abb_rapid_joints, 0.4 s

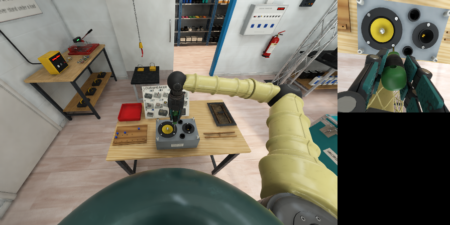R joints 85 43 99 128 -89 -97 96, 552 -82 334, -1 -1 -100, -20 -98 1, 30. Torso joints 814. Base. Head -5 48. Camera 128 -7 841, 67 -6 -74, -9 -100 0
MoveAbsJ [84.8,43.3,98.8,128.1,-89.3,-97.0,96.3], vmax, fine, tool0;
g_MoveTo 30.3;
Set_torso [813.8];
Set_base [0.0,0.0,0.0];
Set_head [-5.0,48.0];

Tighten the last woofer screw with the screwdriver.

MoveAbsJ [86.0,43.7,99.0,128.7,-88.2,-97.1,52.5], vmax, fine, tool0;
g_MoveTo 0.0;
Set_torso [803.6];
Set_head [-4.9,48.0];
